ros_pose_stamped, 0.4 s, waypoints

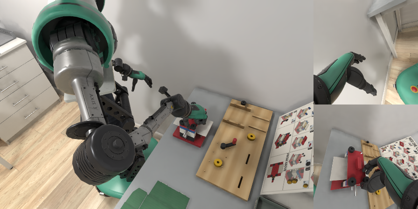R 340 -237 905, 0 1 -100, 97 25 0, 31, tips 11 22 125, 24 67 125, 7 67 125, -10 40 66, -21 40 59. L 185 246 745, 0 0 -100, -100 0 0, 96, tips 15 12 123, 21 -106 124, 4 -106 125, -13 -107 122, -28 -104 102. Base. Camera 127 -722 1579, 10 69 -72, 97 -24 -9
right_pose: {position: {x: 0.3399, y: -0.2368, z: 0.9052}, orientation: {x: -0.611, y: -0.791, z: -0.001, w: 0.003}}
right_gripper: {position: 0.0307}
right_thumb: {thumb_x: 0.0112, thumb_y: 0.0217, thumb_z: 0.1248}
right_index: {index_x: 0.0238, index_y: 0.0675, index_z: 0.1254}
right_middle: {middle_x: 0.0065, middle_y: 0.0674, middle_z: 0.1255}
right_ring: {ring_x: -0.0100, ring_y: 0.0399, ring_z: 0.0657}
right_little: {little_x: -0.0213, little_y: 0.0396, little_z: 0.0592}
left_pose: {position: {x: 0.1847, y: 0.2459, z: 0.7446}, orientation: {x: -0.706, y: 0.708, z: 0.001, w: 0.001}}
left_gripper: {position: 0.0960}
left_thumb: {thumb_x: 0.0150, thumb_y: 0.0120, thumb_z: 0.1231}
left_index: {index_x: 0.0211, index_y: -0.1057, index_z: 0.1242}
left_middle: {middle_x: 0.0040, middle_y: -0.1062, middle_z: 0.1253}
left_ring: {ring_x: -0.0125, ring_y: -0.1069, ring_z: 0.1215}
left_little: {little_x: -0.0282, little_y: -0.1044, little_z: 0.1022}
base: {forward: 0.0000, left: 0.0000, turn_left: 0.000}

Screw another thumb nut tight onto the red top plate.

right_pose: {position: {x: 0.3377, y: -0.2737, z: 0.9056}, orientation: {x: -0.612, y: -0.791, z: -0.001, w: 0.001}}
right_gripper: {position: 0.0254}
right_thumb: {thumb_x: 0.0158, thumb_y: 0.0269, thumb_z: 0.1246}
right_index: {index_x: 0.0236, index_y: 0.0676, index_z: 0.1253}
right_middle: {middle_x: 0.0065, middle_y: 0.0672, middle_z: 0.1254}
right_ring: {ring_x: -0.0101, ring_y: 0.0400, ring_z: 0.0657}
right_little: {little_x: -0.0210, little_y: 0.0396, little_z: 0.0592}
left_pose: {position: {x: 0.1846, y: 0.2465, z: 0.7444}, orientation: {x: -0.707, y: 0.708, z: 0.000, w: 0.001}}
base: {forward: 0.0000, left: 0.0004, turn_left: 0.001}
